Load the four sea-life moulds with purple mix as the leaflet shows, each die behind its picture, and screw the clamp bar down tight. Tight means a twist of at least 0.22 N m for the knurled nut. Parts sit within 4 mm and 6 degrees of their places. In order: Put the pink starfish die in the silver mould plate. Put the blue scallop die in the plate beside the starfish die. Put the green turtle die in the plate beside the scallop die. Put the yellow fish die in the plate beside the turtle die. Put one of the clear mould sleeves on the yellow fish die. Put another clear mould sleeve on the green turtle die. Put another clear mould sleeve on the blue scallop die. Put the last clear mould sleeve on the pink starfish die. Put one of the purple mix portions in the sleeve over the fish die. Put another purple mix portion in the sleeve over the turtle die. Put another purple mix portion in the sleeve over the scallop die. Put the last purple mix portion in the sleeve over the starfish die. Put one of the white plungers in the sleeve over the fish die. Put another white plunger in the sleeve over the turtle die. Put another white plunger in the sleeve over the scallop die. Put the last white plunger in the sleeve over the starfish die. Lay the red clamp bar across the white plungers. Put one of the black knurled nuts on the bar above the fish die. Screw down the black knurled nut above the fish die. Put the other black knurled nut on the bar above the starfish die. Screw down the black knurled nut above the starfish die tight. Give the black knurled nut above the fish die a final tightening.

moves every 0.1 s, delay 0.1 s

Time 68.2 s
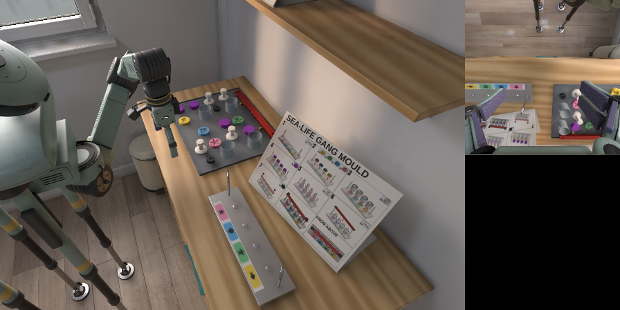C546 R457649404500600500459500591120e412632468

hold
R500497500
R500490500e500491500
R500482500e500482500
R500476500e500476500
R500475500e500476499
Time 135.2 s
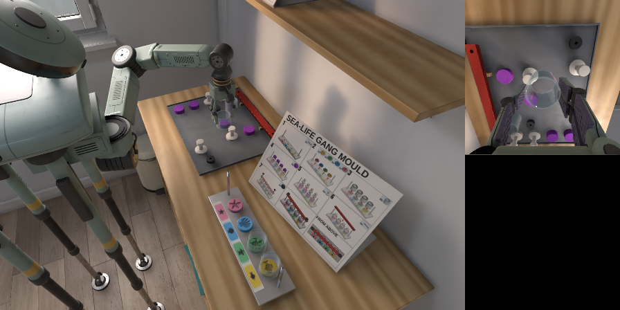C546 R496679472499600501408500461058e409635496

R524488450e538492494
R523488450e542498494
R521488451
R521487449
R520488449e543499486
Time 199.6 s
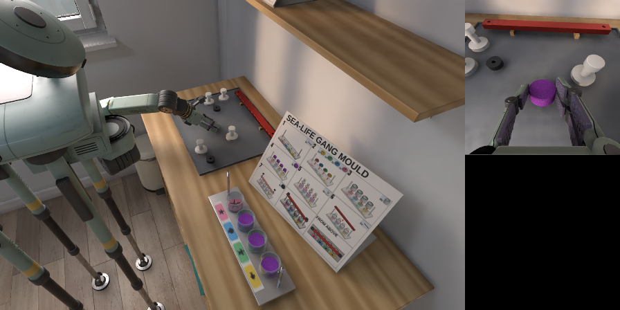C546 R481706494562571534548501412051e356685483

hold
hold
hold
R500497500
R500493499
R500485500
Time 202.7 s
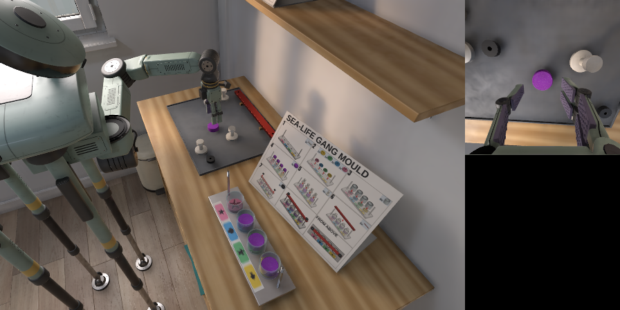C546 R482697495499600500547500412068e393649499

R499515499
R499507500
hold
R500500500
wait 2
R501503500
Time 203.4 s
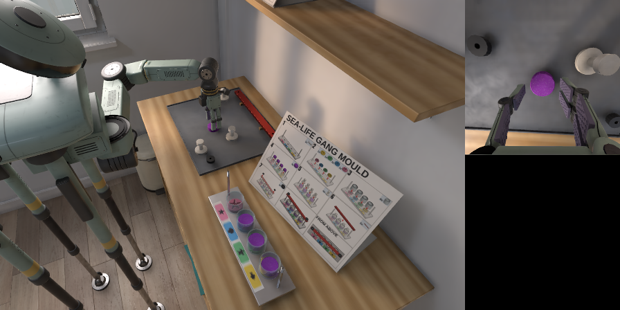C546 R481703494500600500547500412063e392653499

R502506500
R501508500
R500508500500500500479
hold
R500502501
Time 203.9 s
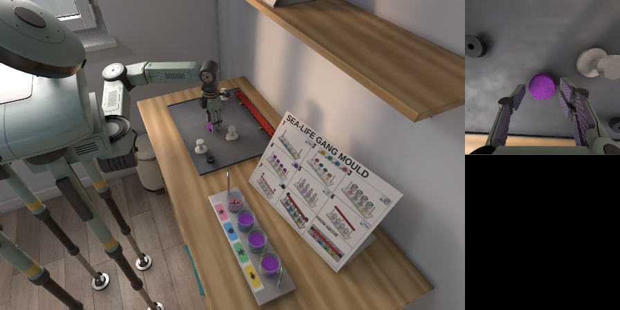C546 R482706494500600500547500412061e392654499

hold
hold
hold
hold
R500500500500500500492
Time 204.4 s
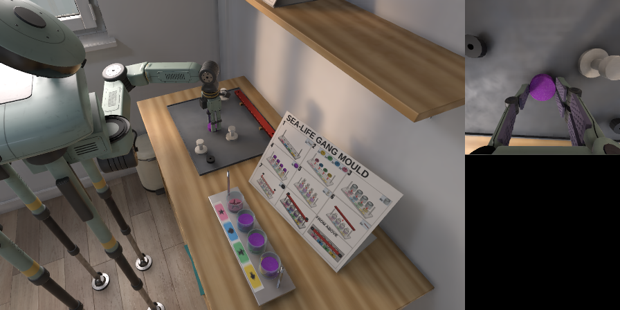C546 R482706495500600500547500412048e392654500

hold
hold
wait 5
R501491498
R503481494500502500500
R508468486500506500500e513488500
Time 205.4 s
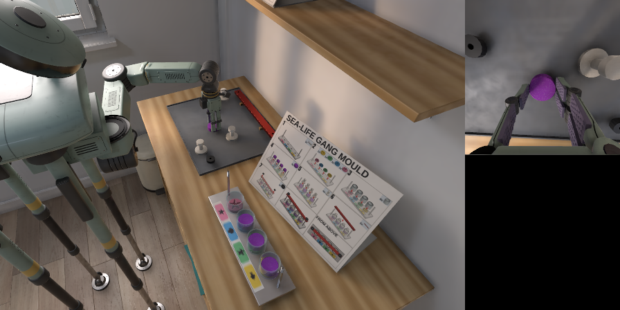C546 R482705494500600500547500412048e392654499

R514460477500511501500
R520461467500516501500
R525469458500519500500
R528478450500522500500
R529485448500523500500
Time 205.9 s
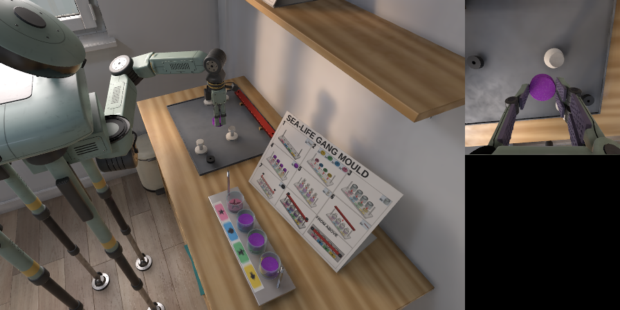C546 R490687481500600500527500404048e404645499

R529490446500524500500
R528492446499525500500
R527493444499525500500
R525493445499524499500
R524492443500524499500
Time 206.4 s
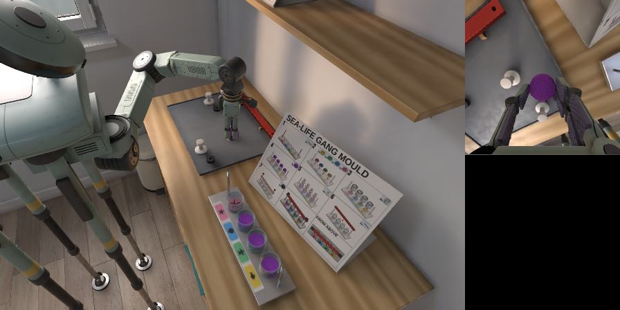C546 R505682453499600500484500401048e429640496

R522493443500524499500
R520494442499524500500
R517496442499524500500
R512496440499525500500
R506497439500525499500
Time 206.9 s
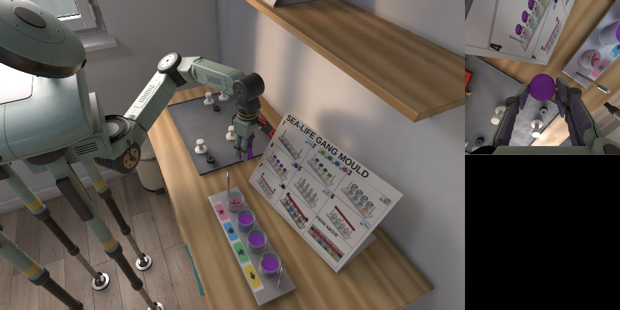C546 R516678423499600500443500418048e454637485

R496499441500524499500e535501473
R485503444499523500500
R476512456499520500500
R473521471499517500500
R479525484499511500500
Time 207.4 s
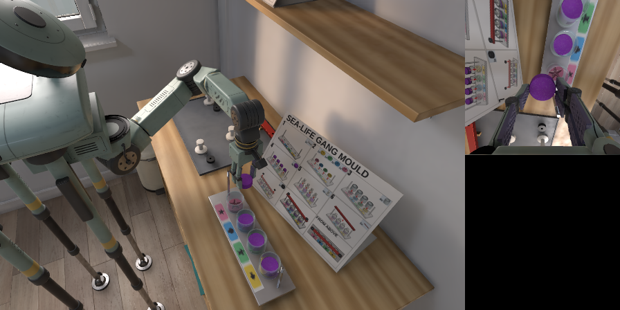C546 R512679393500600501414500448048e471637471

R488523493499505501500
R495515498500502501500
R498507500500501500500
hold
hold
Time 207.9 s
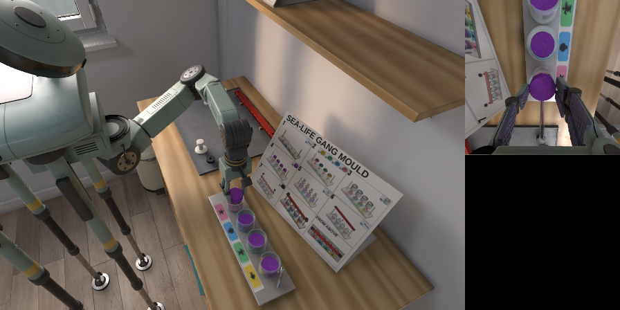C546 R506689389500600500409500459048e473641472

hold
hold
R500501500
R500503501
R500504501
R500505500
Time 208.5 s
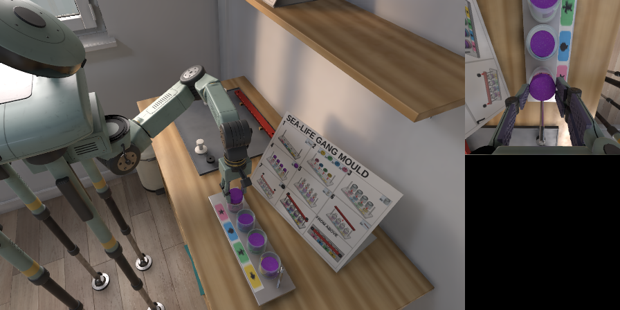C546 R506690389500600500409500458048e473642472

R500505500
R500505500
R500505500
R500505500
R500503500
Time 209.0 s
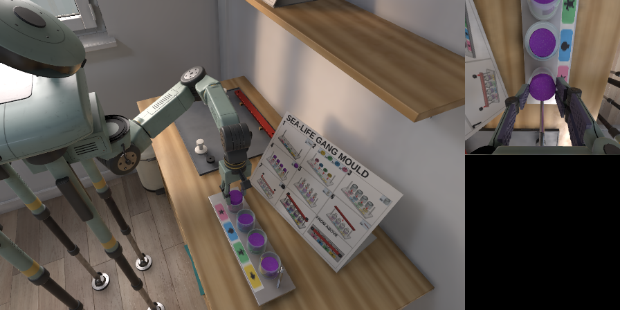C546 R506692389500600500409500458048e473643472

R500502500500500500515
R500500500500500500507
hold
hold
hold
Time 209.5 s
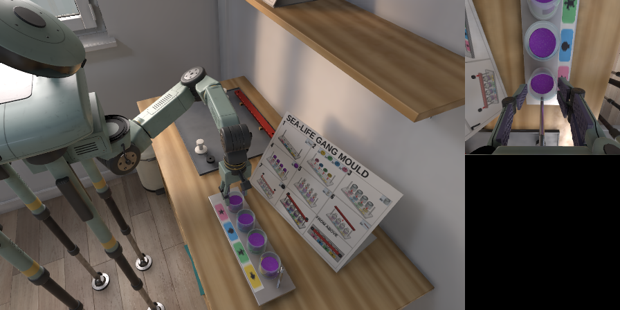C546 R506693389500600500409500458055e473643473

hold
hold
R499491502
R497481505
R493472515
R487470526
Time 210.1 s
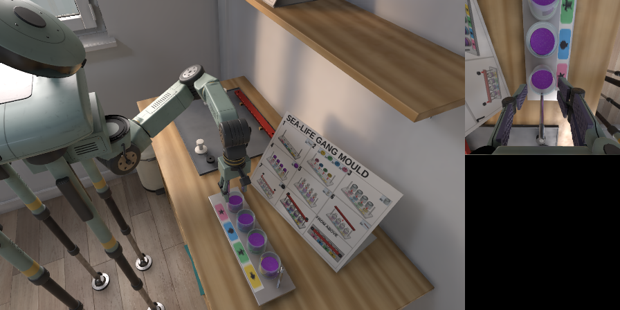C546 R505688391500600500409500459055e472642473

R482479537
R478490545500500500496
R476498550e448501534
R475501550501500501492e445501531
R475501550501500501500e442500526
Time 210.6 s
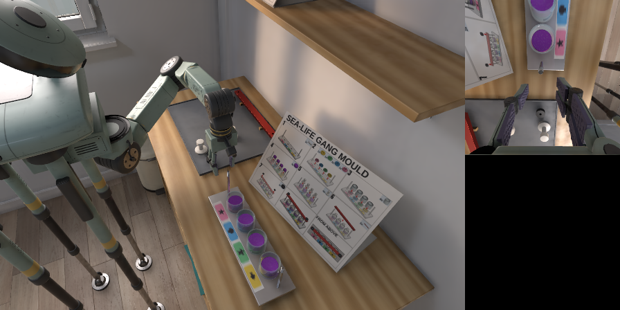C546 R494680412501600500409501458050e453641487

R475502549500500501495e439502522
R475502550e435499517
R475503550e435501512
R476505550e436501507
R477508549e439505503
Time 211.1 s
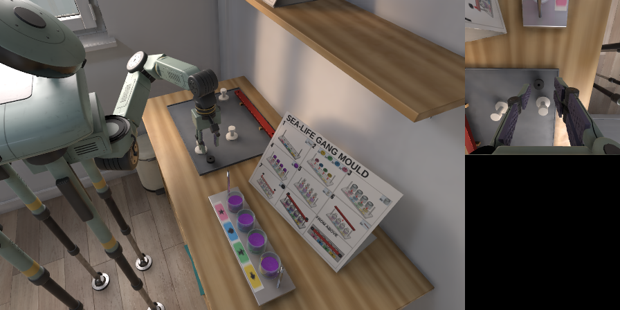C546 R481681438500600499409500458042e420642498

R478516544e444504498
R481524538e451505496
R486525528501500500500e466509497
R491521518
R496513509
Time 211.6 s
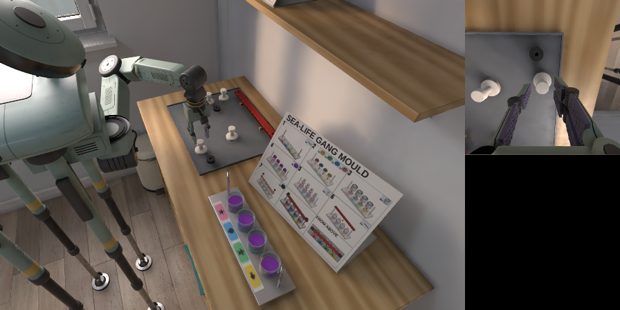C546 R472691458500600499409500458042e393645498

R498506504
hold
R500500500
hold
hold
R500506500
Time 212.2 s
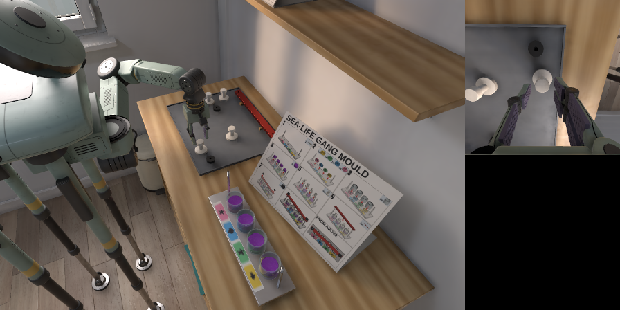C546 R471694459500600500409500458042e390648498

R500512500
R500515500
R500513500500500500481
R500508500
R501503500
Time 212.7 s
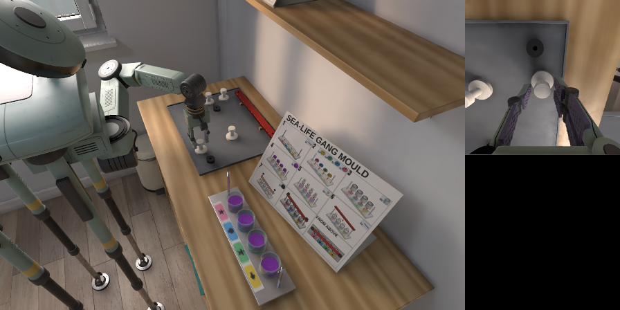C546 R471699459500600500409500458040e390650498

hold
hold
hold
R500500500500500500493
R500500500500500500504
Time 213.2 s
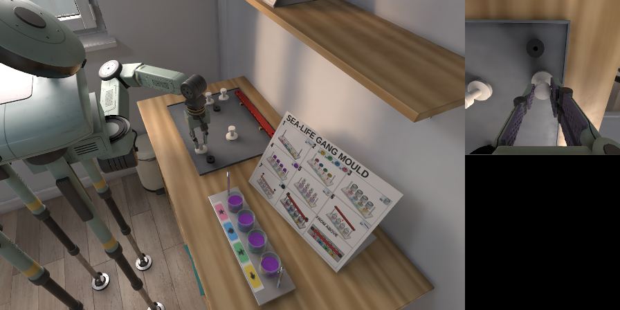C546 R471700459500600500409500458028e391651499

hold
hold
R501490497
R504479492
R509467482
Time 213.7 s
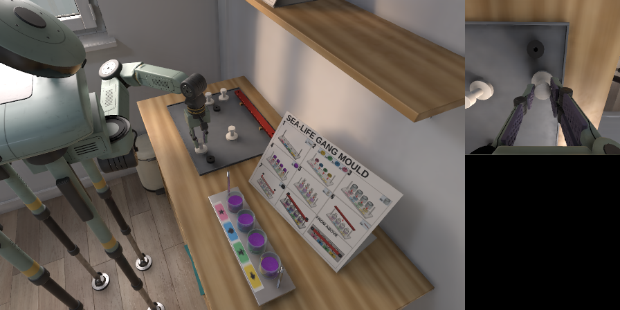C546 R472697459500600500409500458028e391650498

R513461472
R517461463
R520465457
R522469454
R522470454e548474487
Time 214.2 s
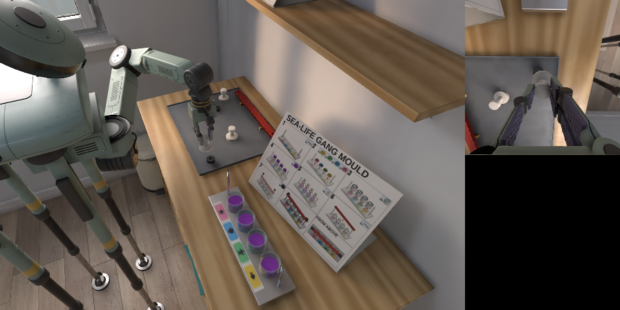C546 R480678441500600501409500458028e407635496

R521471455e553485487
R522471454e559493486
R523474452e559490480
R523477451e559492476
R523485450e559498473
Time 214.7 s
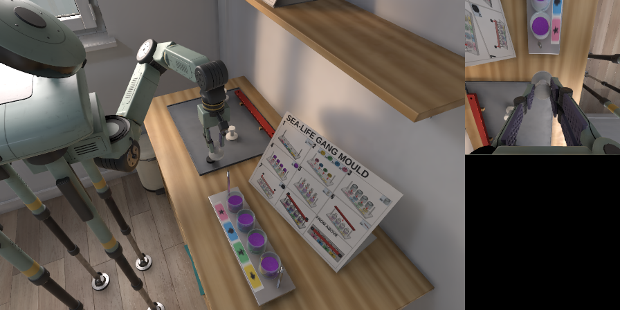C546 R491664417499600500409500458028e435626488

R525492447e558501468
R525500447e551498464
R525504448e549504463
R525507447e545504461
R525509448e539503459
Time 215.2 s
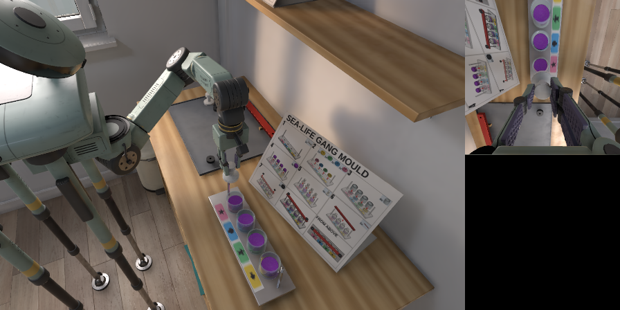C546 R504661390499600501409500459028e464625470

R525510447e541511456
R525510448e537512454
R526511448e530508453
R525510449
R525511448
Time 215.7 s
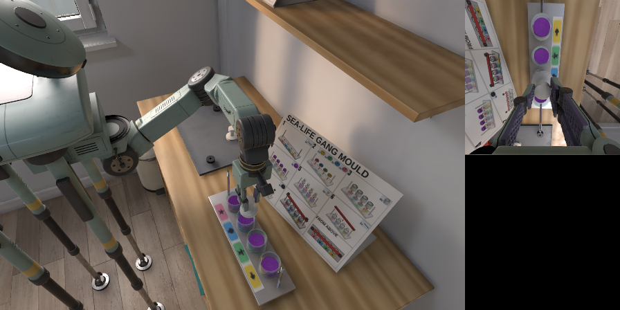C546 R517666362499600501409499458028e484628446

R525514450
R524521453
R520527461
R514529474
R508526486
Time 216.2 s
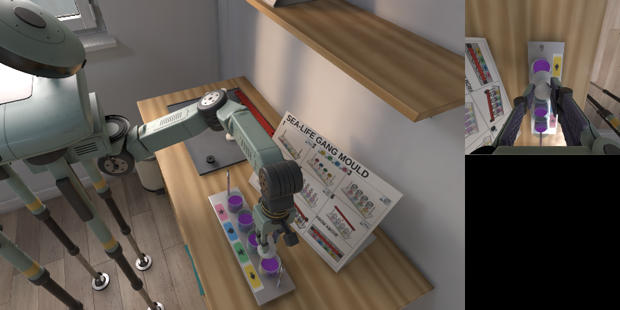C546 R528676338499600501409500458028e493633420

R505517495
R502507499
hold
hold
hold
R500501500
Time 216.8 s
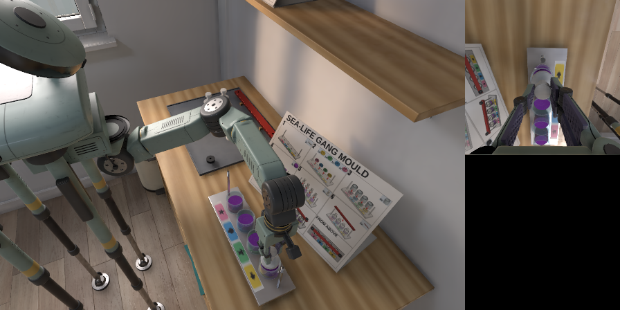C546 R530682336500600500409500458028e495636418

R501502500
R501504501
R500505501
R500505500
R500505500
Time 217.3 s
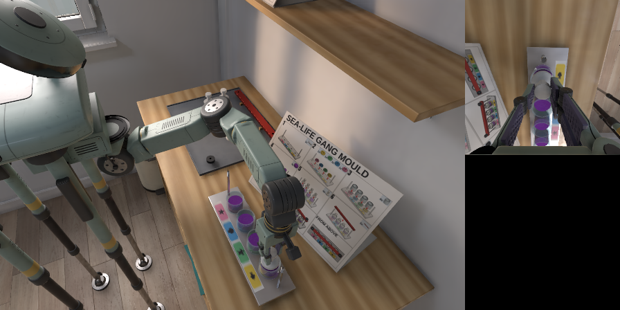C546 R530684336500600500409500458028e495637418

R500505500
R500505500
R500505500
R500506500
R500505500
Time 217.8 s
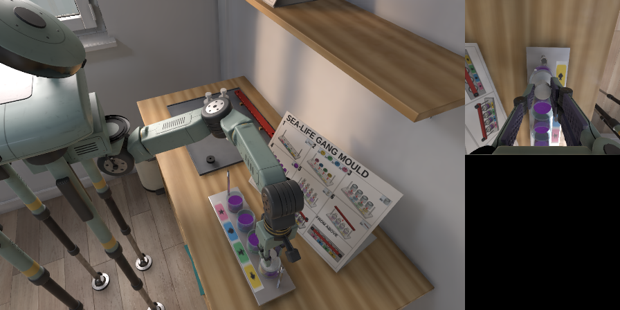C546 R530687336500600500409500458028e495638418

R500503500
R500501500500500500514
R500500500500500500510
hold
hold
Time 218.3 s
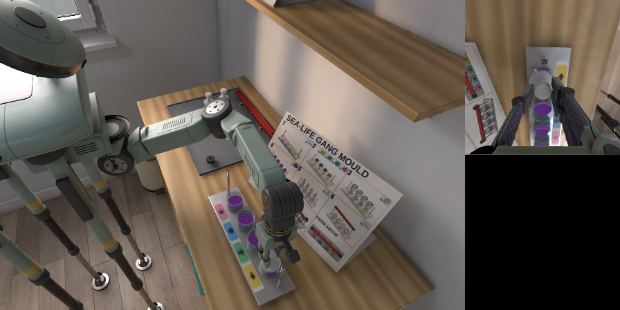C546 R530688336500600500409500458036e496639418

hold
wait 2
R499489500
R499477501
R499461504
R499453510
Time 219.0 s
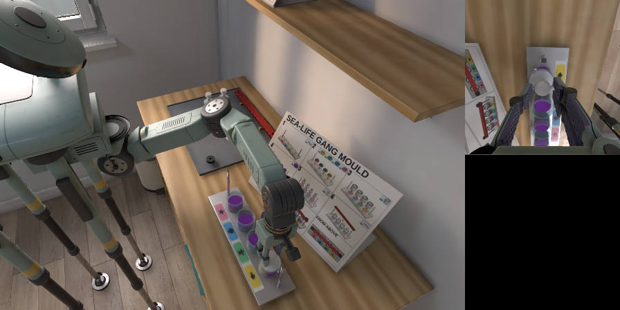C546 R530683336500600500409500459038e495637418

R496460524
R493473538
R491489550
R490500555
R489506558
